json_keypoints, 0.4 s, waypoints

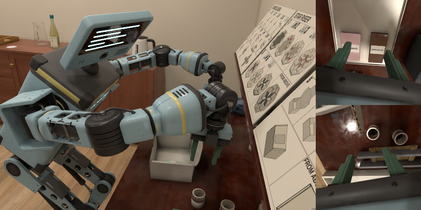R 626 -230 195, -10 -1 -99, 99 11 -10, 56. L 644 354 99, 0 0 -100, -100 0 0, 66. Base. Camera 609 -874 669, -18 88 -43, 98 22 4
{"right": {"points": [638.4, -229.5, 314.6, 588.4, -234.4, 199.1, 664.0, -226.2, 191.3]}, "left": {"points": [644.6, 353.7, 219.3, 600.9, 353.4, 99.5, 687.1, 353.7, 99.1]}, "base": [0.0, 0.0, 0.000]}

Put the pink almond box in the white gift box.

{"right": {"points": [638.6, -229.5, 314.5, 588.5, -234.4, 199.0, 664.1, -226.2, 191.2]}, "left": {"points": [684.9, 396.4, 179.4, 642.1, 390.4, 59.5, 727.6, 401.4, 59.4]}, "base": [-0.1, 0.0, 0.000]}
